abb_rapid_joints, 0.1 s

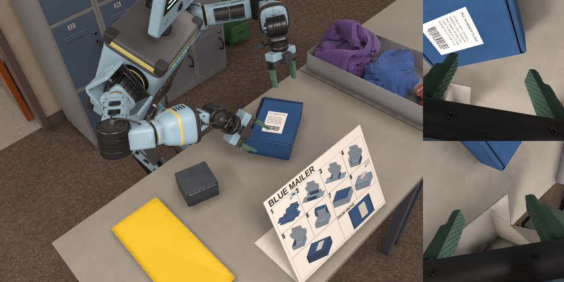R joints 152 59 -123 118 84 -37 -87, 562 -209 181, 55 43 -72, 29 71 64, 77. L joints 123 31 -77 97 -93 88 36, 561 95 200, 23 -21 -95, 51 86 -7, 84. Torso joints 366. Base. Camera 881 -1135 1188, -33 61 -72, 92 39 -9
T_ROB_R: MoveAbsJ [152.4,58.5,-123.3,118.1,84.3,-36.9,-86.7], vmax, fine, tool0;
T_ROB_R: g_MoveTo 76.9;
T_ROB_L: MoveAbsJ [122.8,31.3,-76.5,97.5,-93.0,88.0,36.4], vmax, fine, tool0;
T_ROB_L: g_MoveTo 84.2;
Set_torso [366.5];
Set_base [0.0,0.0,0.0];

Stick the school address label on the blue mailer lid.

T_ROB_R: MoveAbsJ [152.1,58.9,-121.4,116.3,88.6,-40.3,-91.2], vmax, fine, tool0;
T_ROB_L: MoveAbsJ [123.7,36.0,-75.1,98.4,-90.6,89.7,32.9], vmax, fine, tool0;
T_ROB_L: g_MoveTo 87.9;
